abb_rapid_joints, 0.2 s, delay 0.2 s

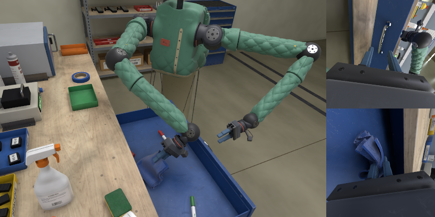R joints 90 -9 -117 73 -122 97 42, 838 200 96, 55 -55 -63, 44 -45 78, 13. L joints 36 95 -81 123 -135 -21 -74, 535 454 78, 67 -66 -33, 24 -23 94, 40. Torso joints 665. Camera 1481 423 913, -76 -25 -60, -36 93 6
T_ROB_R: MoveAbsJ [89.6,-8.5,-116.8,73.0,-122.4,97.2,42.2], vmax, fine, tool0;
T_ROB_R: g_MoveTo 13.1;
T_ROB_L: MoveAbsJ [35.6,95.3,-80.7,122.8,-135.1,-21.2,-73.6], vmax, fine, tool0;
T_ROB_L: g_MoveTo 40.4;
Set_torso [664.6];

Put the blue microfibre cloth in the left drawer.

T_ROB_R: MoveAbsJ [86.6,-12.8,-119.2,70.7,-124.0,99.3,45.5], vmax, fine, tool0;
T_ROB_R: g_MoveTo 6.9;
T_ROB_L: MoveAbsJ [35.6,95.3,-80.7,122.8,-135.0,-21.1,-73.6], vmax, fine, tool0;
